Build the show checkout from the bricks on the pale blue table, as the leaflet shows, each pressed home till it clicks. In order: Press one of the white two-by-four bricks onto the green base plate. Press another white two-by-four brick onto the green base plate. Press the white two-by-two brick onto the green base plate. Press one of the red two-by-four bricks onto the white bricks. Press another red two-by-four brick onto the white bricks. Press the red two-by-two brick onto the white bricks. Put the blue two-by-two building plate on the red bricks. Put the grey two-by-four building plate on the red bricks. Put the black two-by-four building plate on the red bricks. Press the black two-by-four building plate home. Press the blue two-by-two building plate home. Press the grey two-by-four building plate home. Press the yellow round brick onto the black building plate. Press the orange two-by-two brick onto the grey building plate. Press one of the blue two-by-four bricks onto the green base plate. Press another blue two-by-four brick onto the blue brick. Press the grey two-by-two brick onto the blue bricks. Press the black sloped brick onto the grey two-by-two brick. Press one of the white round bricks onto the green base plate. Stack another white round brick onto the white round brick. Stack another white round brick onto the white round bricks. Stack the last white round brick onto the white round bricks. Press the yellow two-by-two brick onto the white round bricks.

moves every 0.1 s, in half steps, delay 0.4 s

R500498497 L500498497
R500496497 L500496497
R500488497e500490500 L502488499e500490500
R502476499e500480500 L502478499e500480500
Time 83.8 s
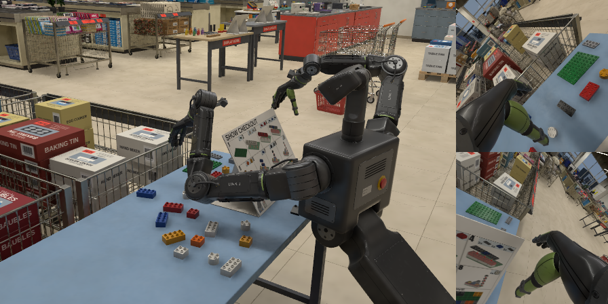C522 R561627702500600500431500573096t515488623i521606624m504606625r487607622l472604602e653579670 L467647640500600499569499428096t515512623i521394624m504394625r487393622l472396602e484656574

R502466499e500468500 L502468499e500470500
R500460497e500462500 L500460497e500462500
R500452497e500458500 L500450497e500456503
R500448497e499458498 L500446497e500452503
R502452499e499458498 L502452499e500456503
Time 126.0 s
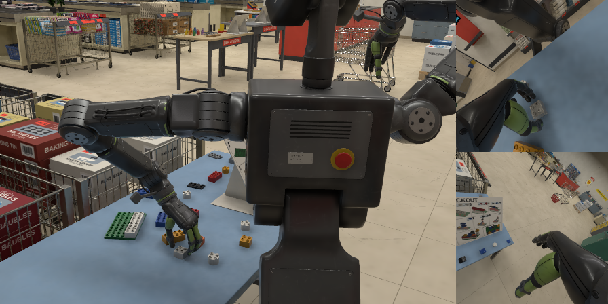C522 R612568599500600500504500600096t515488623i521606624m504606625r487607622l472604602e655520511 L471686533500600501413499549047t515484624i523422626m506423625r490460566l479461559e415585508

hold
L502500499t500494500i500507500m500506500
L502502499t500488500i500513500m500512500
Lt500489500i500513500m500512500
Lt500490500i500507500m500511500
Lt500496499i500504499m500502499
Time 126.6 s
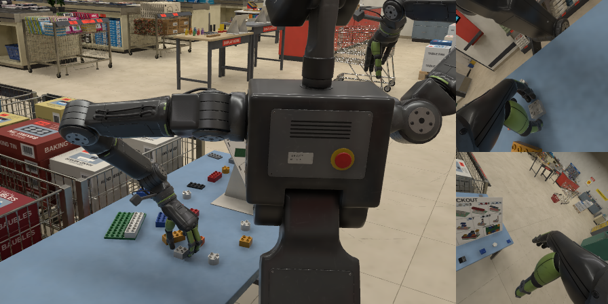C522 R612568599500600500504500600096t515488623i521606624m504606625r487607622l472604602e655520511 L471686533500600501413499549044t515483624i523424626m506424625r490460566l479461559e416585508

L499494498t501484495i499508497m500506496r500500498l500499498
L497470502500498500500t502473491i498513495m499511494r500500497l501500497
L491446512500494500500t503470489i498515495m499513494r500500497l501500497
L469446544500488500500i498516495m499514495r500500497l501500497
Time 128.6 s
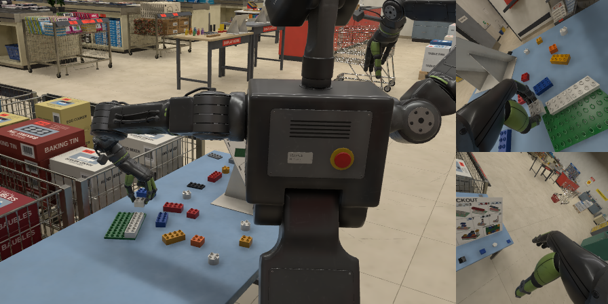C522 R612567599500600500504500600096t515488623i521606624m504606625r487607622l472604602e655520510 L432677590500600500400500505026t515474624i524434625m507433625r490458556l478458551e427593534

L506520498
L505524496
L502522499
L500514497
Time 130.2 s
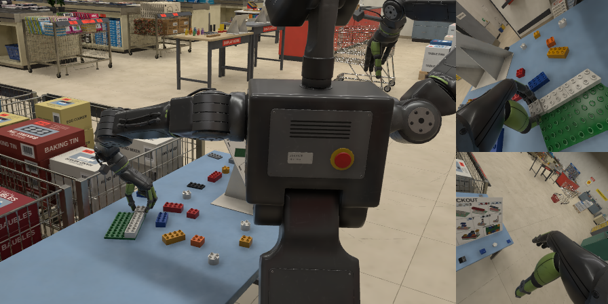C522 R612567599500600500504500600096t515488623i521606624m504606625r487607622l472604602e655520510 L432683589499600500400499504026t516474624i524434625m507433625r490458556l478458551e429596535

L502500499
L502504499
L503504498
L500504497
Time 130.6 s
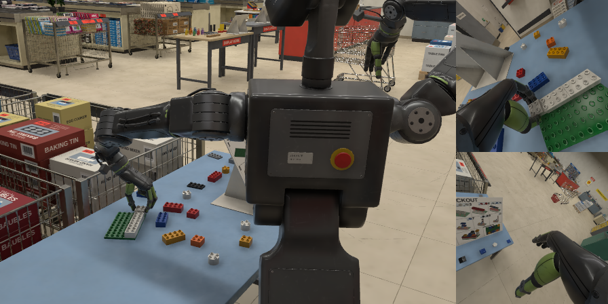C522 R612567599500600500504500600096t515488623i521606624m504606625r487607622l472604602e655520510 L432683590499600500400499504026t516474624i524434625m507433625r490458556l478458551e429596535

L499508496
L498516494
L496522495499502498500
L495528494498502497500
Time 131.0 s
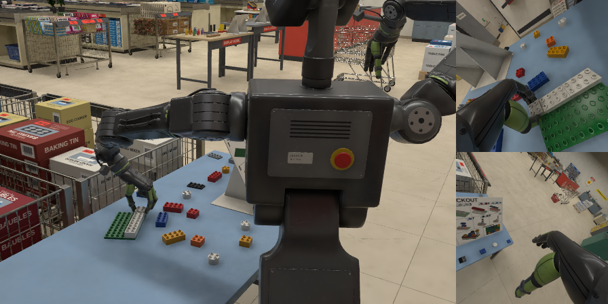C522 R612567599500600500504500600096t515488623i521606624m504606625r487607622l472604602e655520510 L432684590499600501400499504026t516474624i524434625m507433625r490458556l478458551e430597536

L497528492498500501500
L498524494499500508500
L498510494
L498502494500500500500
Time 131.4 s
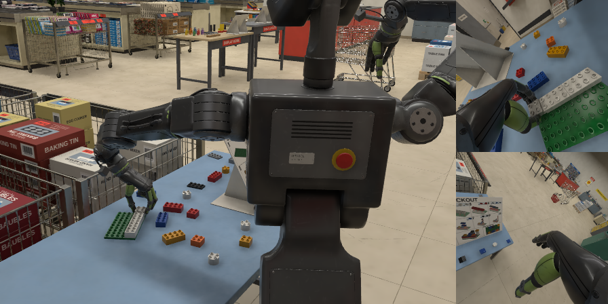C522 R613568598499600500504500600096t515488623i521606624m504606625r487607622l472604602e655520511 L432685590501600501400501505026t516474624i524434625m507434624r490458556l478458551e432600538

L496500495
L499502496499500498500
L499502496
hold
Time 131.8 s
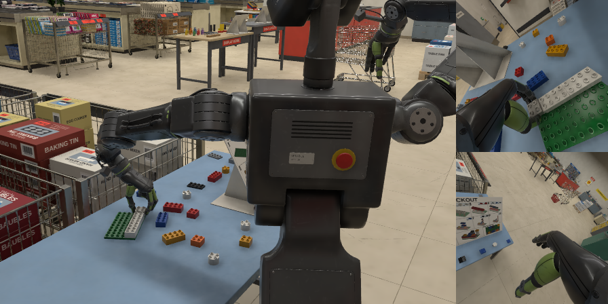C522 R613568599500600500504500600096t515488623i521606624m504606625r487607622l472604602e655520511 L433685590499600501400499504026t516475624i523434625m507434624r490458556l478458551e431598536

hold
L502498496t501478493i499512496m499511496r500499500
L500496497t500492498i500504499m500504499
L499492496t500501500i500499500m500499500r500501500
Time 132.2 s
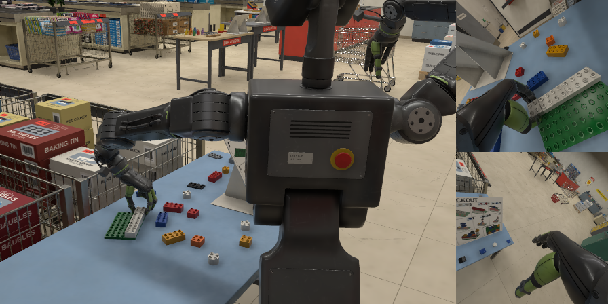C522 R612567599500600500504500600096t515488623i521606624m504606625r487607622l472604602e655520510 L432685590500600500400500504026t516475624i523434625m507434625r490458556l478458551e431599536

L498488494t500503500i500497500m500497500r500501500
L499488496t500504500i500495500m500495500
Lt500505500i500493500m500493500r500501504l500502504
Lt500503500i500495500m499495500l500501503
Lr500501507l501502505
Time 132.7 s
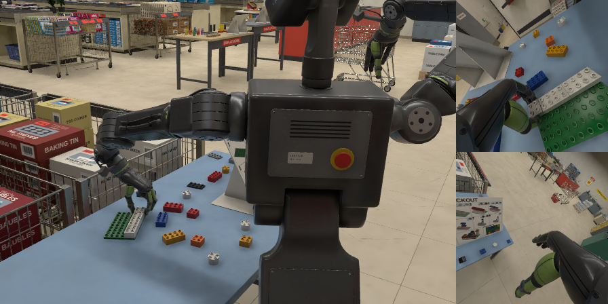C522 R612568599500600500504500600096t515488623i521606624m504606625r487607622l472604602e655520510 L432685589500600500400500505029t516477624i524433625m507433625r490458556l478458551e430598535

Lt499493500i500507500m499506500r500501507l501501506
Lt499487500i500512500m500511500
Li500512500m500511500
Lt501496499i499502499m500501499
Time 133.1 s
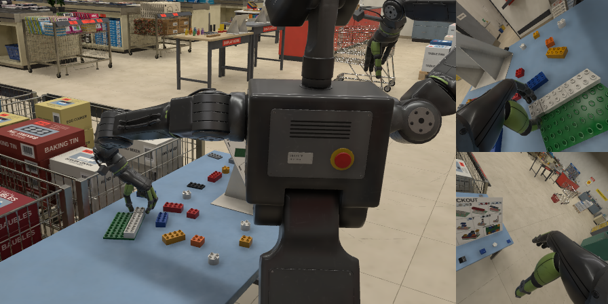C522 R612567599500600500504500600096t515488623i521606624m504606625r487607622l472604602e655520510 L432684589500600500400500505040t516481624i524426625m507426625r490459560l478460554e430597535

Lt502484495i498506497m500504497r500499498l500500498
Lt503473490i498511495m499509495r500500497
Lt503472490i498514495m499512495r500500497l501500497
Lt503473490i498516495m499514495r500500497
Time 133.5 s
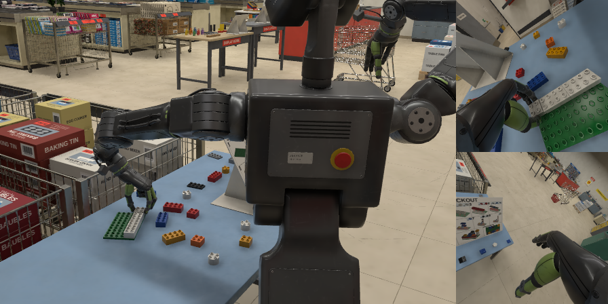C522 R612567599500600500504500600096t515488623i521606624m504606625r487607622l472604602e655520510 L432683589500600500400500505028t515476625i524433626m506433626r490460566l479461559e430597535

Lr500500497l501499498
Lr500500497l500500498
Lr500500497l500500498
L502498499
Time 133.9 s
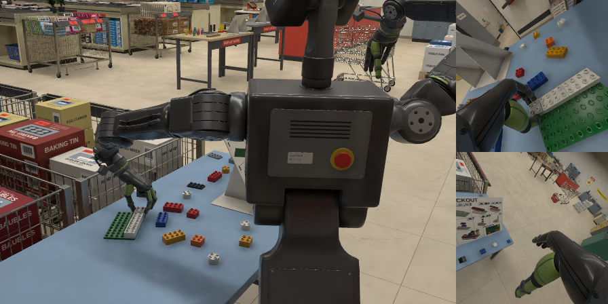C522 R612567599500600500504500600096t515488623i521606624m504606625r487607622l472604602e655520510 L432684589500600500400500505026t515473624i523432625m506432624r490460563l479461556e430597535

L500504497r500499497l500499498
L500512497
L499518496
L499520496r499499499l500499499
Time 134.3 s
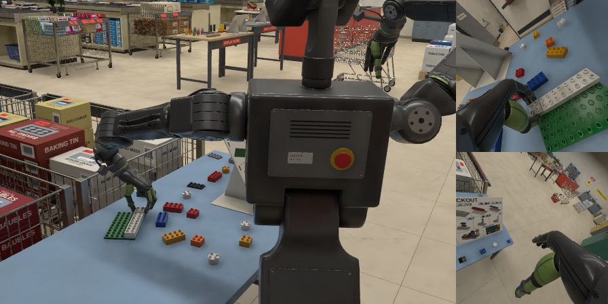C522 R612567599500600500504500600096t515488623i521606624m504606625r487607622l472604602e655520510 L432684589500600500400500505026t515473624i523432625m506432624r490460559l479460554e430597535

L499518496
L498516497
L499506498t503472490i499515496m500512496r500499499
L500496497
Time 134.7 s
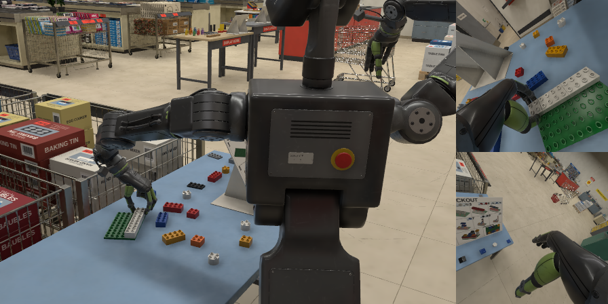C522 R613567599500600500504500600096t515488623i521606624m504606625r487607622l472604602e655520510 L432685589500600500400500504026t515473624i523433625m506433624r490459557l479459552e431599536

L500496497
hold
hold
hold
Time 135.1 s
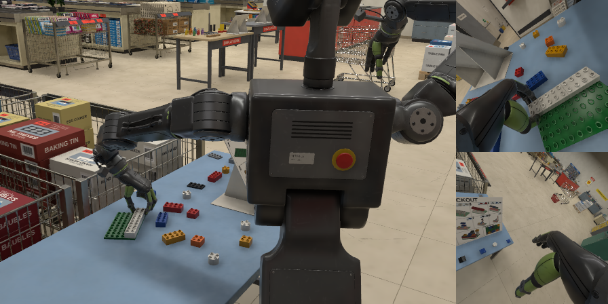C522 R613568599500600500504500600096t515488623i521606624m504606625r487607622l472604602e655520511 L432685589500600500400500504026t515473624i524433625m506432624r490458556l478458551e431599536

L502494499t502479494i498512497m499510497
L502492499t501493498i499504499m500503499
L502490499t500501500i500499500m500499500
L502486499t500503500i500497500m500497500
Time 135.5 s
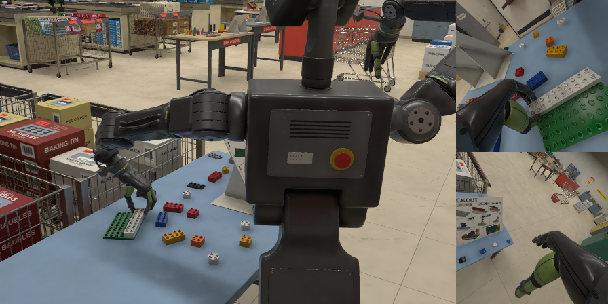C522 R612567599500600500504500600096t515488623i521606624m504606625r487607622l472604602e655520510 L432685589500600500400500504026t515473624i524433625m506432624r490458556l478458551e430598535

L510474503t500504500i500495500m500495500
L522460508t500517500i500483500m500483500r500500503l500501502
L546452523501492502500t500524500i500476500m500477500r500501504l501502506
L565450535501482502500t500519500i500482500m500482500r500502507
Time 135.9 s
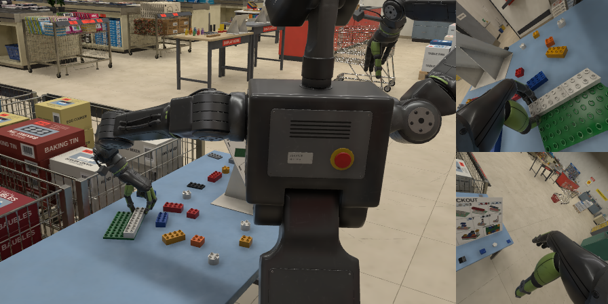C522 R612567599500600500504500600096t515488623i521606624m504606625r487607622l472604602e655520510 L432684589500600500400500505030t515476624i524431625m506431625r490458556l478458551e429597535

L579448543500476500500l500500502e494470502
L581448546500474500500r500501505l500500502e499472508
L579456543500478500500r500500502e504480512
L567474534502480499500r500500502l501501503e507490515
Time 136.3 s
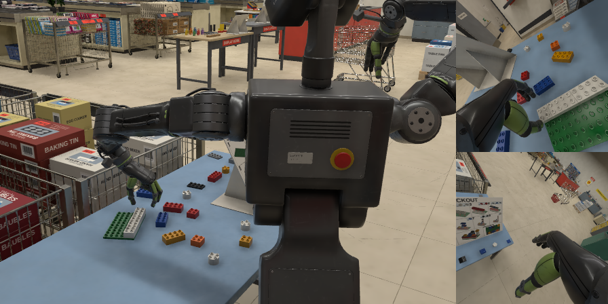C522 R612567599500600500504500600096t515488623i521606624m504606625r487607622l472604602e655520510 L440674594499600501400499498074t515497624i524408626m506409625r490459561l479460556e426592533

L543500520502484499500l500500501e507502512
L518524507500488500500l500500501
L504522499500494500500
hold
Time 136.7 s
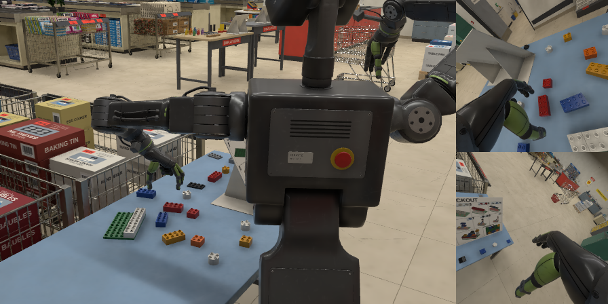C522 R612568599500600500504500600096t515488623i521606624m504606625r487607622l472604602e655519510 L456666604499600500402499481079t515500624i524407626m506407625r490460565l479461559e427587535

hold
L500498497
B501500501
B506496505
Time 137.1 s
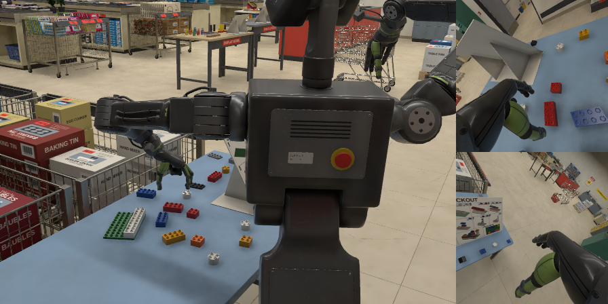C522 R612567599500600500504500600096t515488623i521606624m504606625r487607622l472604602e655520510 L458670605499600500403499476079t515500624i524407626m506407625r490460566l478461559e428589536

B515489513
B526482522
B536476531
B544471537
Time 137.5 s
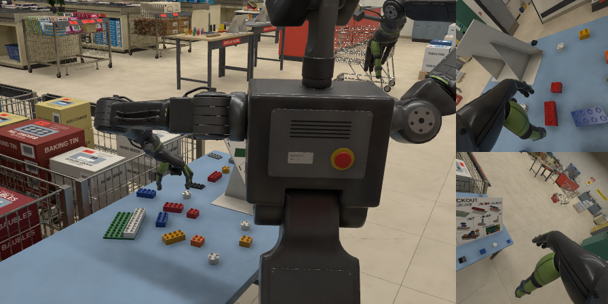C522 R612567599500600500503500600096t515488623i521606624m504606625r487607622l472604602e655520512 L458670605499600500403499476079t515500624i524407626m506407625r490460566l478461559e428589536

B550467542
B553465545
B554465546
B552467544
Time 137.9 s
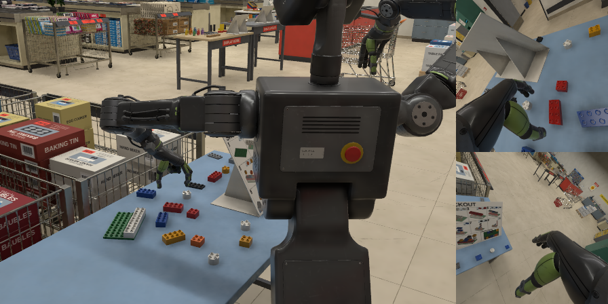C522 R612567619500600500495500600096t515488623i521606624m504606625r487607622l472604602e662520535 L458670611499600500405499467079t515500624i524407626m506407625r490460566l478461559e433589540

B547470540
B540473534
B531479527
B522485519
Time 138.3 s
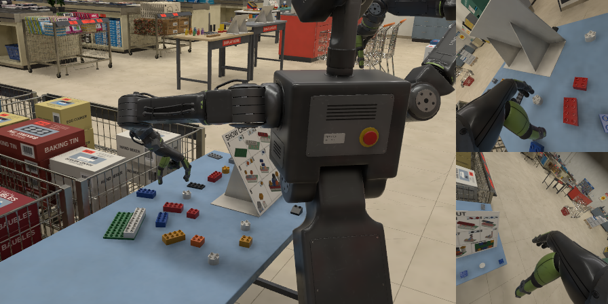C522 R607568654500600500480500598096t515488623i521606624m504606625r487607622l472604602e668519573 L456670623499600500411499454079t515500624i524407626m506407625r490460566l478461559e441589547

B511493510
hold
hold
hold
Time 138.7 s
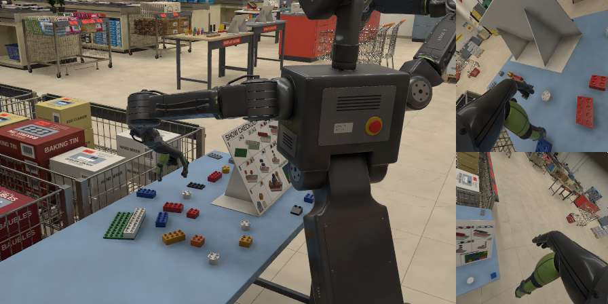C522 R603568670500600500473500596096t515488623i521606624m504606625r487607622l472604602e670520596 L454670628498600500415498447079t515500624i524407626m506407625r490460566l478461559e445588551

hold
hold
hold
hold
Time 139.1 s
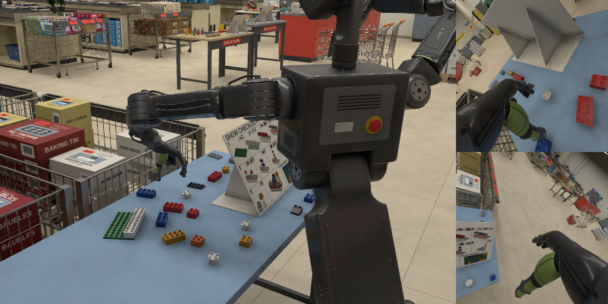C522 R602567668500600500472500596096t515488623i521606624m504606625r487607622l472604602e670520598 L453670626499600500415499447079t515500624i524407626m506407625r490460566l478461559e446589551

hold
hold
L519500518500494500500
L539502541500486500500
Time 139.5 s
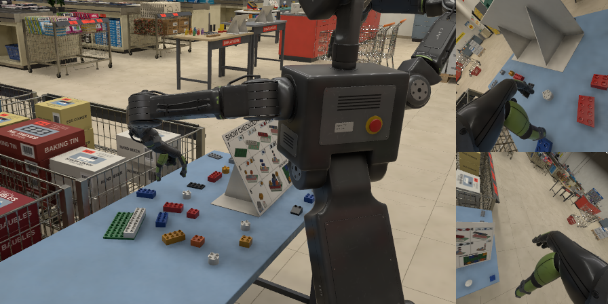C522 R602568669500600500473500596096t515488623i521606624m504606625r487607622l472604602e670520598 L453670627499600500415499447079t515500624i524407626m506407625r490460566l478461559e446589552

L559508563500478500500
L569512576500472500500
L579512583501470502500e527502560
L579508583503470500500e531498570
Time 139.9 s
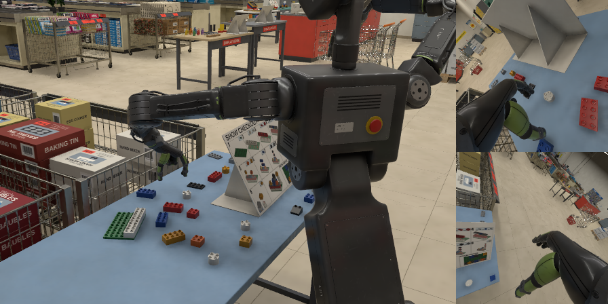C522 R602567669500600500473500596096t515488623i521606624m504606625r487607622l472604602e670520598 L458671633499600499419499441079t515500624i524407626m506407625r490460566l478461559e447589554

L579506583503470500500
L576508582503468500500
L573508578503470500500
L565510568501474502500
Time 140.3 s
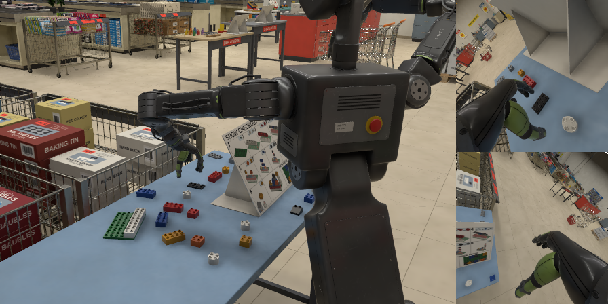C522 R602568669500600500473500596096t515488623i521606624m504606625r487607622l472604602e670519598 L473673649499600499432499427079t515500624i524407626m506407625r490460566l478461559e452590566

L547516547501480502500e546498553
R500498497 L528520529503486500500e535506536
L513514513502492499500
hold
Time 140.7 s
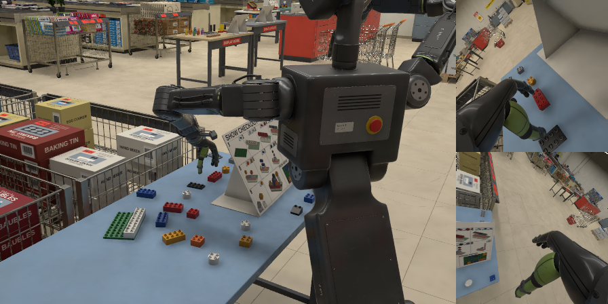C522 R602568669500600500473500596096t515488623i521606624m504606625r487607622l472604602e670519598 L488676666499600499449499414079t515500624i524407626m506407625r490460566l478461559e462590581

hold
hold
hold
hold
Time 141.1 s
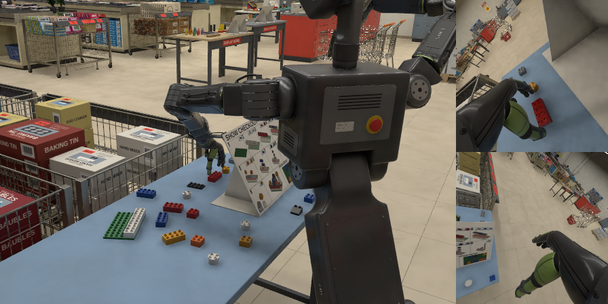C522 R602568669500600500472500596096t515488623i521606624m504606625r487607622l472604602e670519598 L492679670500600500455500411079t515500624i524407626m506407625r490460566l478461559e467591586

hold
L498498497
hold
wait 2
L502510499
